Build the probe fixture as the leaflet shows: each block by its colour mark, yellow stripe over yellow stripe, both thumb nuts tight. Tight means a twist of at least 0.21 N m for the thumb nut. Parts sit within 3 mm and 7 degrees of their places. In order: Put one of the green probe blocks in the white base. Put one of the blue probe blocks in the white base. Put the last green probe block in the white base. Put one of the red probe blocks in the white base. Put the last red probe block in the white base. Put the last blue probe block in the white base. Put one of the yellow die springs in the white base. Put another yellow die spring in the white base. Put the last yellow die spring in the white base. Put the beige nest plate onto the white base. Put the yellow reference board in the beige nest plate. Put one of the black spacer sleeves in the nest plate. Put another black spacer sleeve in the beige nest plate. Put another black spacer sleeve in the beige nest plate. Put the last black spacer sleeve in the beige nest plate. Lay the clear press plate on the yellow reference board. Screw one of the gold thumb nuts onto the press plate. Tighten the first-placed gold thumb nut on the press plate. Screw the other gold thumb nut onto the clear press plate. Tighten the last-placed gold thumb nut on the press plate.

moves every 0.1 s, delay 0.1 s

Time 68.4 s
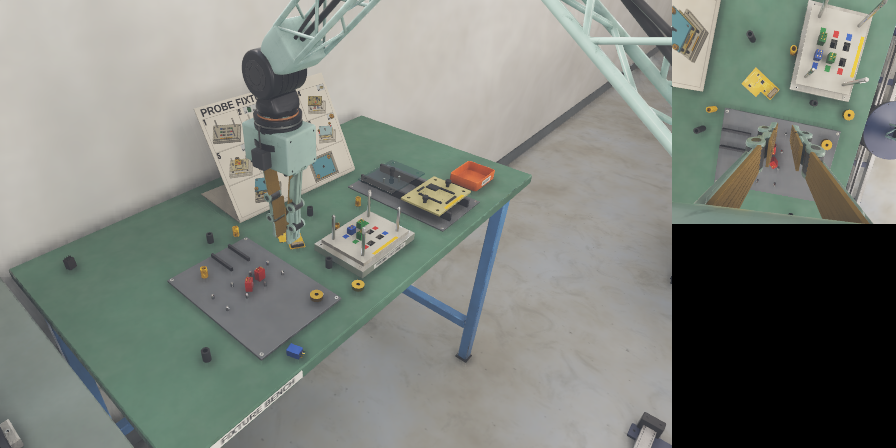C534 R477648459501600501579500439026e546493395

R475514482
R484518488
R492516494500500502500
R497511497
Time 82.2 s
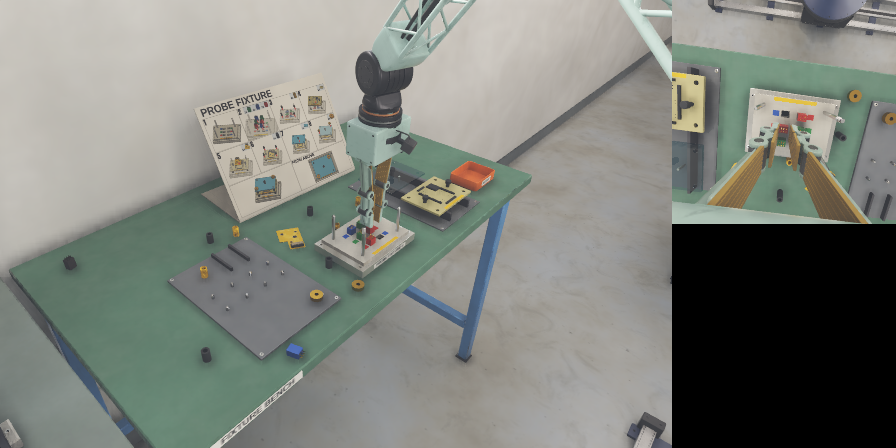C534 R526653487497600503433501426020e574488414

R491461475511498506500
R486469465511497506500
R483480458510496506500
R483485454508495506500
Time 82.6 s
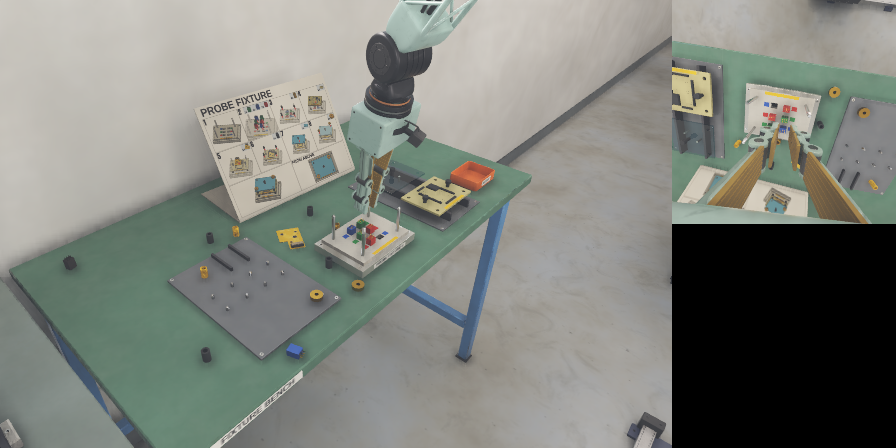C534 R521638475488597520435507424021e579470396

R482491453506495505500
R481495452504495505500
R481497451503494505500
R483497454502494506500
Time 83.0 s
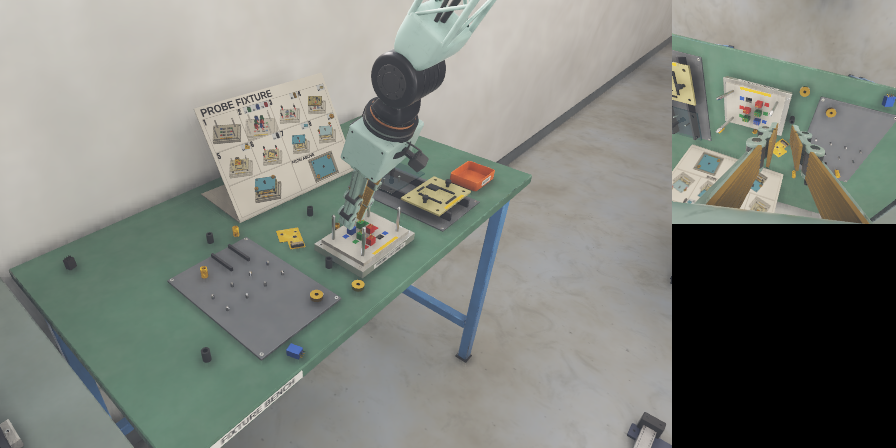C534 R514634454478593529441510420025e579460380

R487500465501495504500
R491501477500497502500
R492502483500498501500
R492501483500498501500
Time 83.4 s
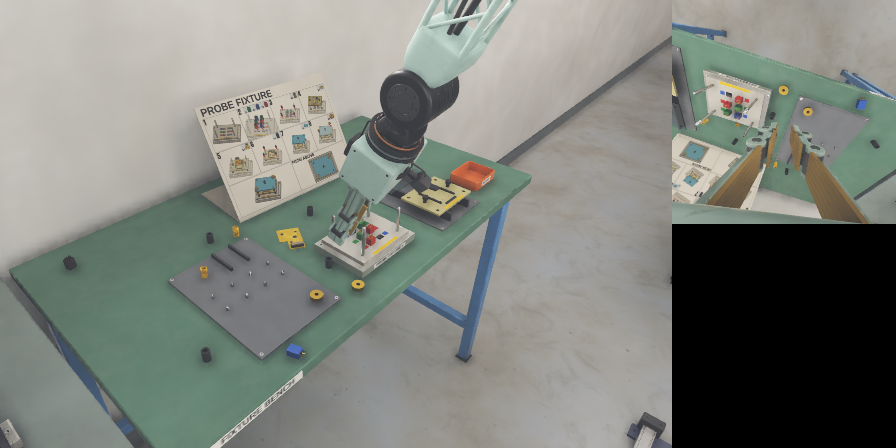C534 R509633441470591530445509417025e579456372

R492501482500498502500
R490501481501498502500
R487502471501496504500
R483503457502494505500
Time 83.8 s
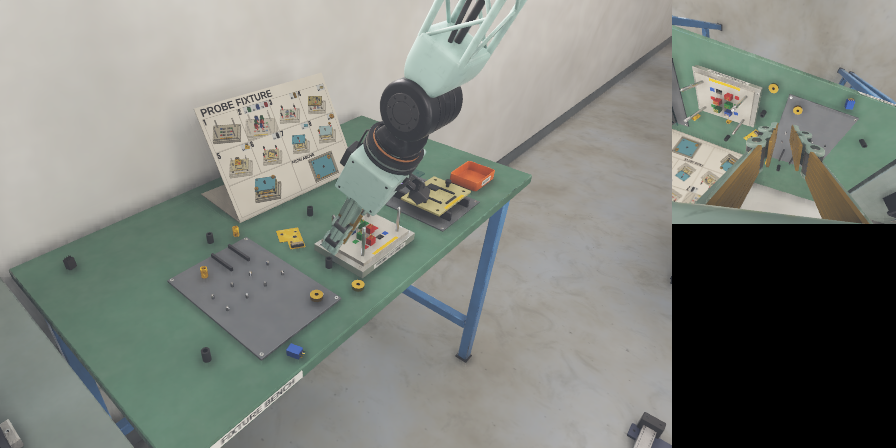C534 R506633434467589530447509415025e577455369

R481505450502494507500
R481508450501494507500
R481513452500493508500
R481519453499493509500
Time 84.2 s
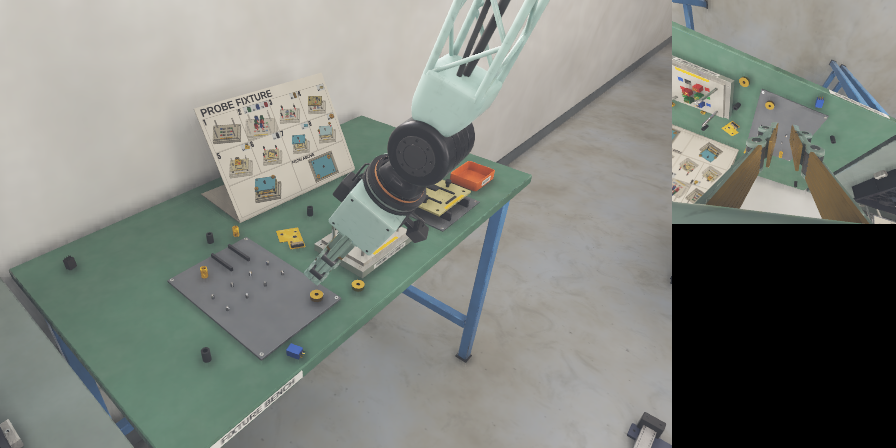C534 R500635416458585531453508412025e573454362

R485528462498494508500
R489535472497496506500
R493537484496497504500
R497533493496498501500
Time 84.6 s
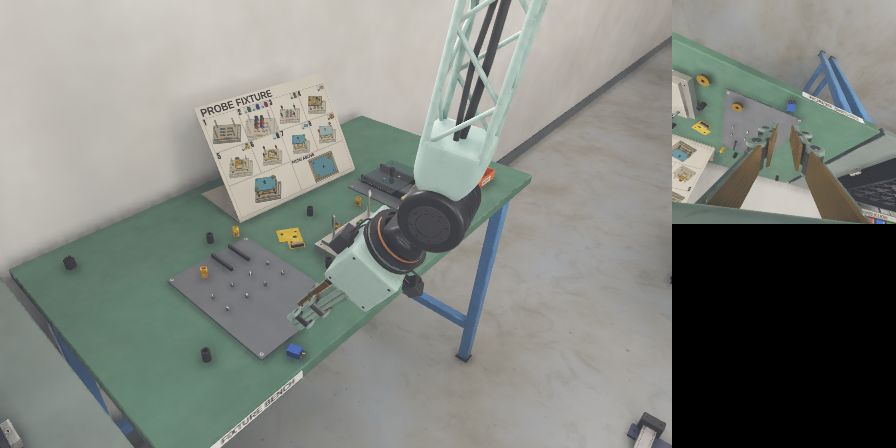C534 R493648398447581527459503409025e559462362

R500524498496499500500
R500516500
R501509500498500499500
R500503500
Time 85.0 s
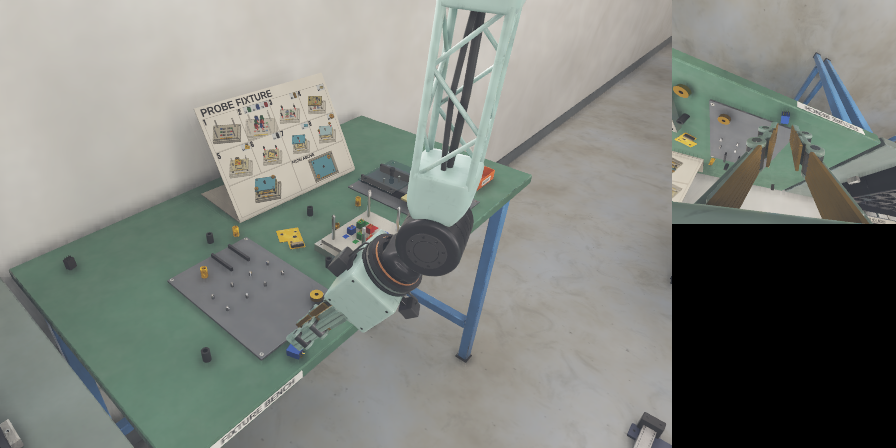C534 R493658398447581524459500409025e551471369

hold
hold
R497508501
R495516502
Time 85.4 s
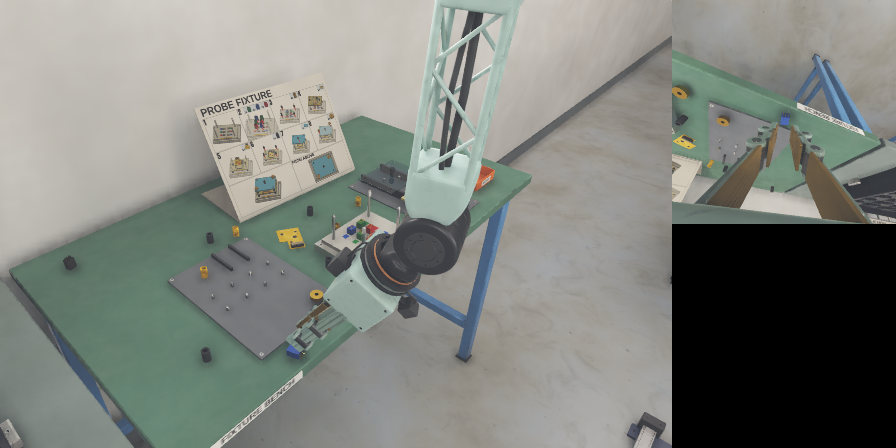C534 R493658398447582523460500409025e551471369

R495520503500499500500
R498517501
R500513500
R500510500500500500482
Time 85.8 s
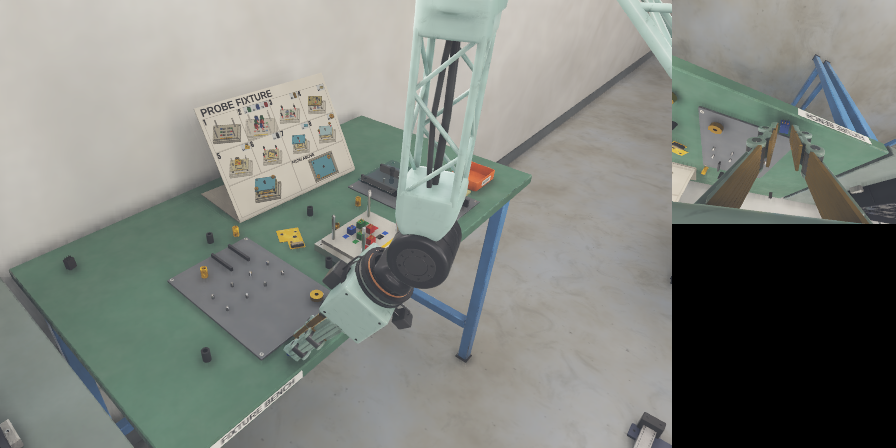C534 R491665398447582522460500408025e545478373

R500505500
hold
hold
hold
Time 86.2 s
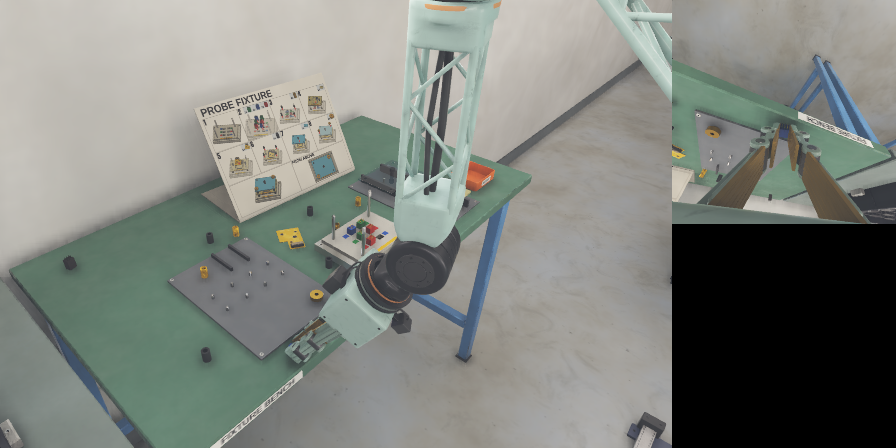C534 R491668398447582522460500408017e543481375

hold
R501490500501499500500
R502478499501496499500
R501473498501491495500
R498476500502486491500
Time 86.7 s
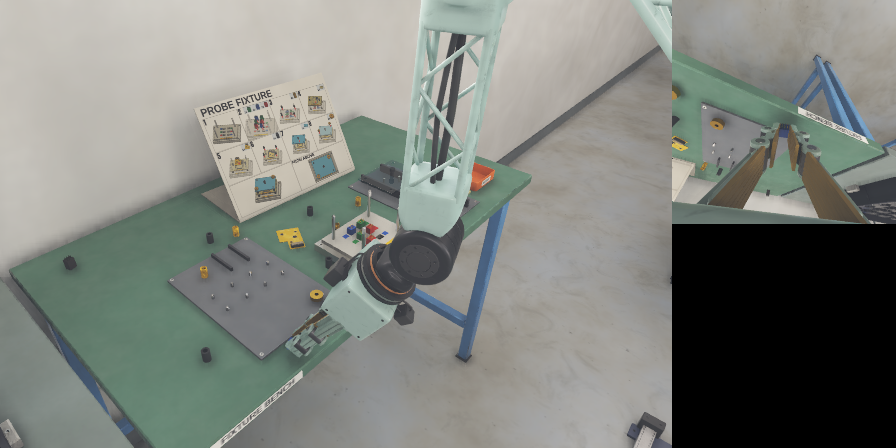C534 R492661398447582522464502407017e547477373

R495482502503483488500
R495486502504483486500
R493492503506483485500
R492494503508484485500
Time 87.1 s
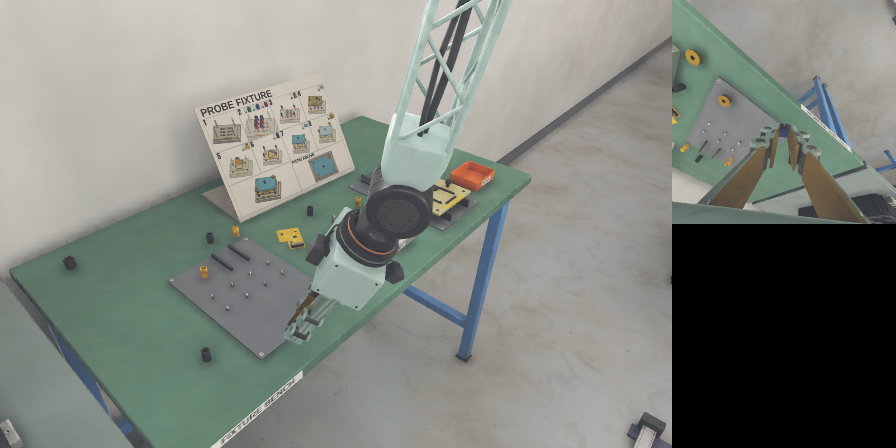C534 R490655398456589515486510401017e555467367

R491495504508485485500
R490496503508485485500
R489496504507485485500
R488495506506485485500
